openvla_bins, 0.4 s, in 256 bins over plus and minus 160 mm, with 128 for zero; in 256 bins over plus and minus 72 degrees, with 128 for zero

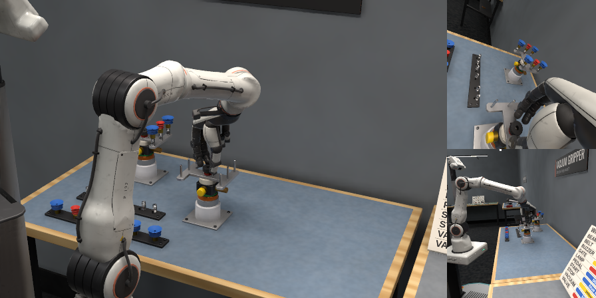R -41 40 1742, 0 91 41, -47 -36 81, 34, tips 21 39 177, 33 95 178, 9 94 178, -14 57 94, -30 56 85. Camera 917, 1 -91 -41

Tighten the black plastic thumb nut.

128 132 129 128 119 124 64 128 128 128 128 128 128 128 128 128 128 128 128 128 128 128
